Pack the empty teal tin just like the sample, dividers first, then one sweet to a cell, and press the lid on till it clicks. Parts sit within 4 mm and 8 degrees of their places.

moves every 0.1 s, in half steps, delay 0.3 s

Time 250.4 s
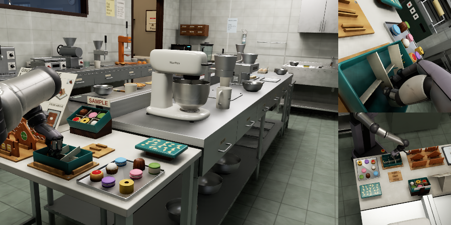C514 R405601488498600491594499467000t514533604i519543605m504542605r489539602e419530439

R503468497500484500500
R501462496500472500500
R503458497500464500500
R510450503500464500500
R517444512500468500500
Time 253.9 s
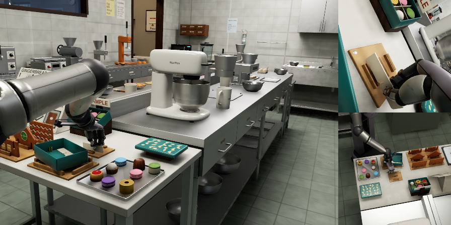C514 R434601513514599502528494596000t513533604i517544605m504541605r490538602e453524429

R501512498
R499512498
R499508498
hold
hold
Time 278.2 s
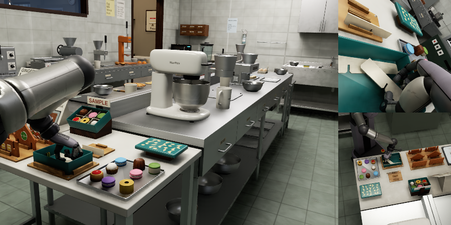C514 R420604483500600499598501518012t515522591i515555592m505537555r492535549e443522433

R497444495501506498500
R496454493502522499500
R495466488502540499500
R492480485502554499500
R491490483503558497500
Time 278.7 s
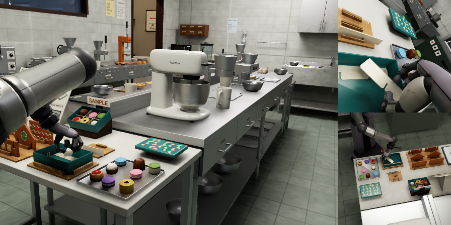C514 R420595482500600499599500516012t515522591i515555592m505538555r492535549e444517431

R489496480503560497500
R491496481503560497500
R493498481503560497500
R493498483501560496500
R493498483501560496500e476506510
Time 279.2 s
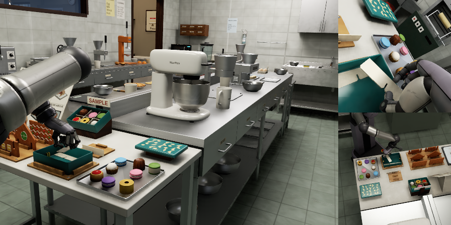C514 R419592479501600501598499478012t515522591i515555592m505538555r492535549e441517433

R490500484501560496500
R492500485501560496500
R492500485501560496500e479502506
R492500485501560496500e484500506
R492498485502560494500
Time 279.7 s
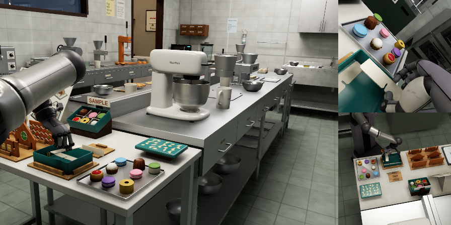C514 R418592475504600501579498439012t515522591i515555592m505538555r492535549e437519435

R492500485499560496500
R493502483499560496500
R493504483499560496500
R493504483499556496500
R493508488499546498500
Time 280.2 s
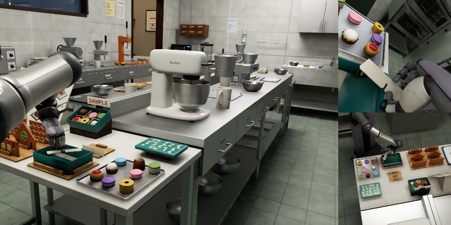C514 R416592472508600499546496411012t515522591i515555592m505538555r492535549e434520436

R494512492499532498500
R497512495500520500500
R497510497500512500500
hold
R499502498
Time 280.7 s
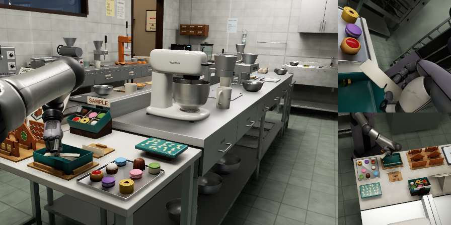C514 R415594469509599496513494401012t515522591i515555592m505538555r492535549e435524436

hold
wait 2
R499504498507500496500
R497510497514500494500
R499514496514500496500
R499512496
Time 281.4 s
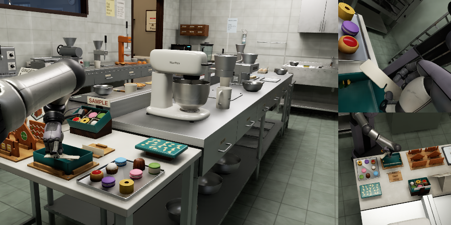C514 R415595469509600495509494401012t515522591i515555592m505538555r492535549e436525436

R499510498
R499506498
hold
hold
Rt499502500i500497499
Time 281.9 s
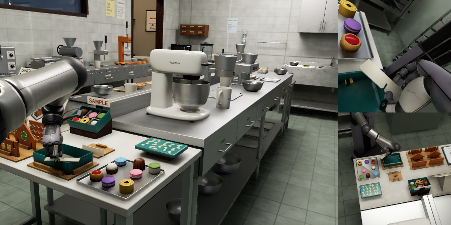C514 R415598469511599502509501400012t515522591i515555592m505538555r492535549e437524436

Rt499500500i500500501
Rt500498500i500502500
Rt500497500i500503500
Rt500495501i500505500
R498500499t499492500i499509500m500499502r500499502
Rt499495499i499507499m500499504r500499504
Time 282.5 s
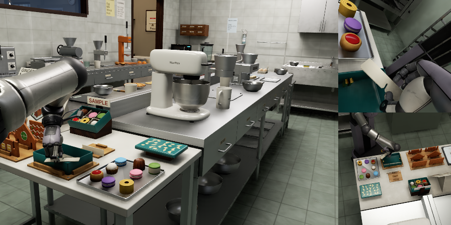C514 R415598469511599502509501400013t514521591i515556592m505538555r492535549e437524436

Rm500500505r500499505
Rm500500505r500500504
Rm500500504r500500503
hold
hold
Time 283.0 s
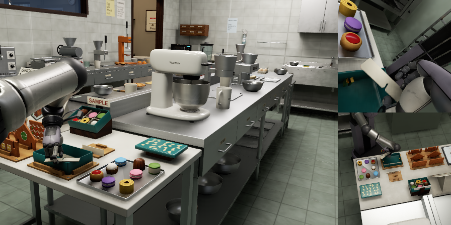C514 R415598469511599502509501400024t513514591i514565592m505537558r492534552e437524436

R497494497
R497488497
R496478499
R498468499
R498464499
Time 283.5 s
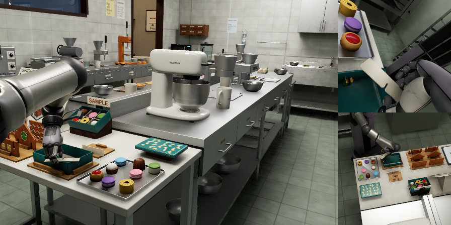C514 R415598469511599502509501400025t513514590i514565591m505537562r492534555e437524436

R498464499
R498472499
R498478499
R499486498
R499490498
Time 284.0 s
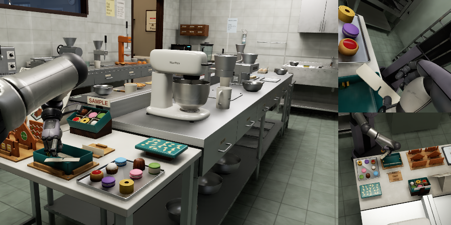C514 R415592469511599502509501400025t513514590i514565591m505537562r492534555e438521435

R499494498
hold
hold
hold
Rt500500501i499501502m500500501
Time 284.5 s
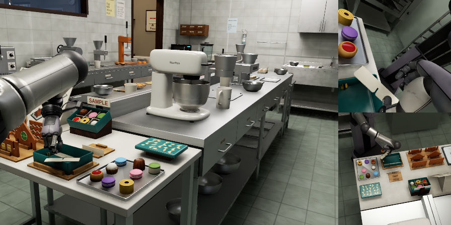C514 R415590469511599502509501400025t513514590i514565591m505537562r492534555e438520434

Rt501496507i499506508m500500510r500499505
Rt501488512i501515513m499508527r499500521
Rt501480512i503519511m498532540r498522542
Rt500480507i504514506m498550533r498546543
Rt500488502i504506501m499539518r499555526
Rt498494499i502503499m500524502r500534507
Ri501503499m500511499r500517498
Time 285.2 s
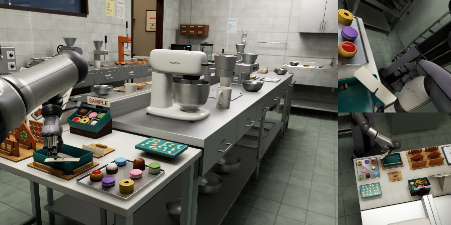C514 R415590469511599502509501400056t514499603i515584605m504552597r491540587e438520434

Rr500507498
hold
Rt500512501i500493500m500491500r500493500
Rt500516501i500488501m500488500r500488500
Rt500515501i500488500m500488500r500488500
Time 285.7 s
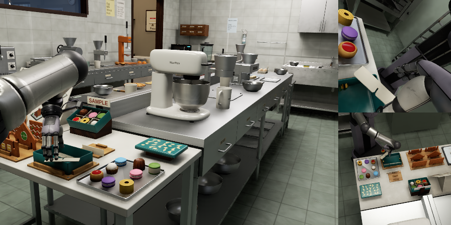C514 R415590469511599502509501400081t513490603i517588605m503589605r490588602e438520434

Rt500512500i500489500m500488500r500489500
Rt500513500i500489500m500488500r500488500
Rt500513500i500488500m500488500r500488500
Rt500512500i500488500m500488500r500488500
Rt500501500i500496500m500496500r500494500
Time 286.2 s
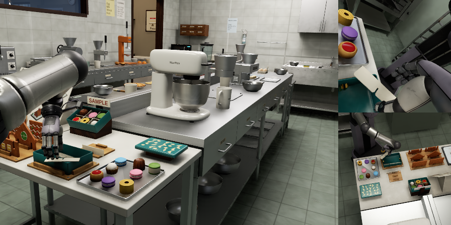C514 R415590469511599502509501400053t513508605i517573605m503573605r490574602e438520434

Rt501514497i500492499m500495499r500494500
Rt500503500i500496500m500495500r500495500
Rt501513497i500491498m500495499
Rt500497501i500499500m500498500
Rt500507498i500495499m500497499
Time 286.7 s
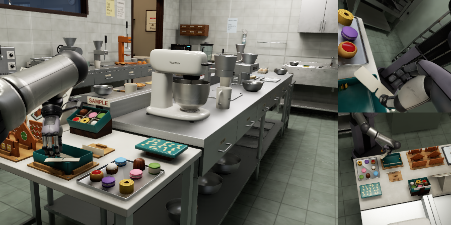C514 R415590469511599502509501400025t513523604i517559605m503561605r490560602e438520434

Rt501517494i500490497m500494498
R498498493508498500500t499496501i500502501m500500501
R495498482524496503500
R494498471542496506500t499486504
R493498467555494510500m500501500
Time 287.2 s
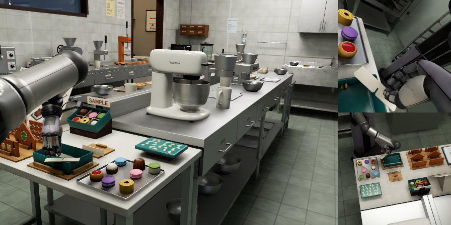C514 R415590469511599502509501400004t513535601i517549603m503554604r490557602e438520434

R493500469562494515500
R492502470564494515500
R492506472564494515500
R491508474565496513500
R490512476565496513500
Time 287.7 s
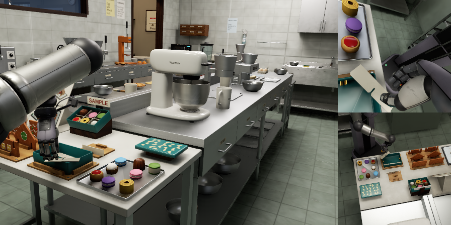C514 R414590465504594535512534407022t512522605i517557606m503557605r490557602e449512427

R491516481565496513500
R492520485562496515500
R493522489562496515500e539528474
R494522492561498514500
R495522496553498512500
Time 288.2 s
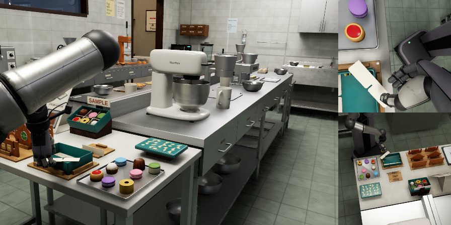C514 R413593462495567574509574433022t512522605i517557606m503557605r490557602e461507416

R496518499545498509500
R496512499534498506500
R496508499524500505500
R498506499516500503500
R498506499
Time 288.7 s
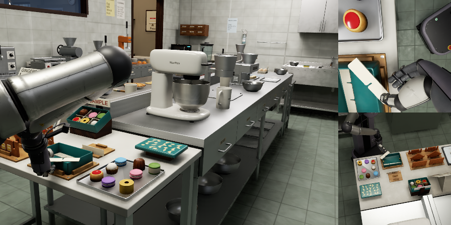C514 R412597462489534593502594466022t512522605i517557606m503557605r490557602e469515413

hold
R498500499502500501500
hold
hold
hold
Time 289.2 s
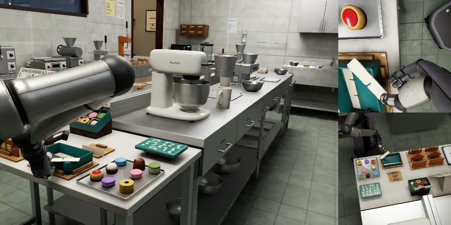C514 R412598462489525596501597475022t512522605i517557606m503557605r490557602e470520413

hold
hold
R499502502
hold
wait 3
R496498507
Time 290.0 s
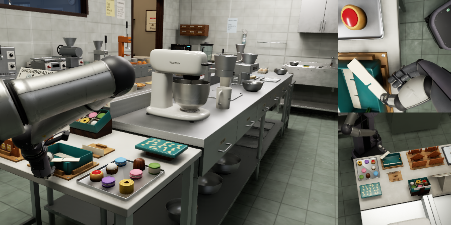C514 R412598463489525596500597475022t512522605i517557606m503557605r490557602e470520412

R495498517
R496498522
R496496522
R497496516
R497496510
hold
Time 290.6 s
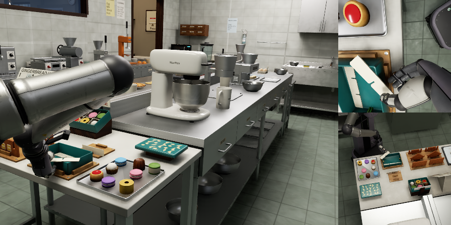C514 R412598465489525596500597475022t512522605i517557606m503557605r490557602e469520413

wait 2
Rt500506500i500494500m500495500r500495500
hold
Rt500506500i500494500m500495500r500495500
Rt500506500i500493500m500495500r500494500
Rt500505500i500494500m500495500r500495500
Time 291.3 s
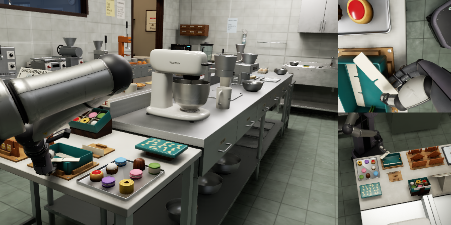C514 R411598467489525596500597475020t512523605i517556606m503556605r490556602e469519414

Rt500505500i500493500m500495500r500494500
Rt500505500i500494499m500495500r500494500
Rt500505500m500495500r500495500
R498496499t500503499i500496499m500499500r500493500
R498494499t501509496i500495498m500499499r500498499
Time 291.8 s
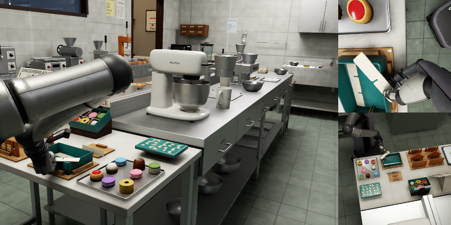C514 R411598467489525596500597475003t512532605i517546606m503548605r490547602e469519414

R498488499t502515494i500492497m501499498r500497498
R498482499t502517493i499491496m501498498r500496498
R498480499m500498499r500498499
R499484502i499490496
R499490502r501498499
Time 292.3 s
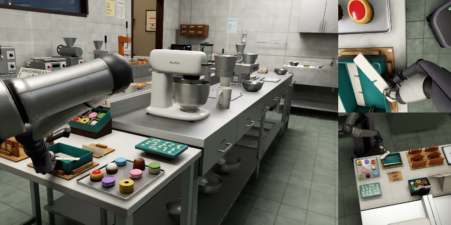C514 R411597467489525596500597475000t513533605i518543606m503544605r489543603e469519414

hold
hold
hold
R506482514494488498500
R514466529487476496500
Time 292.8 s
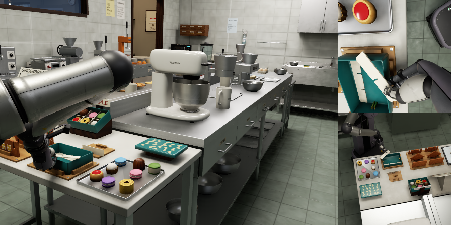C514 R412594467488525596500597475000t513534604i519544606m503544604r489542602e469517413

R521458540479460494500
R524462539473450492500
R523466540471444491500
R522472544474442488500e477454493
R520478546475440486500t500514495i498489496e496500505
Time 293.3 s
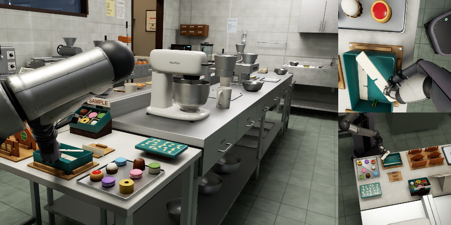C514 R414590471476534591507594467000t513534604i519544606m503544604r490542602e470512409

R520486546472436483500
R520490544469428478500
R520492544470422474500
R516492544474420469500
R514492544477420466500
